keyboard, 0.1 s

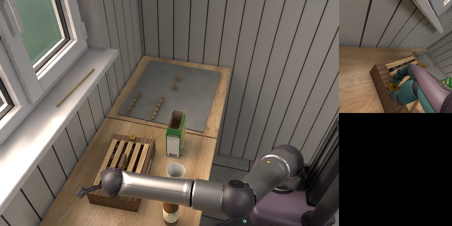R -223 947 580, 0 100 0, -38 0 92, 19, tips 15 29 124, 25 61 126, 6 65 125, -10 43 56, -22 41 51. Base. Camera 1052, 0 69 72, 100 1 0

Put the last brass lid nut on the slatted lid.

> e7 x15
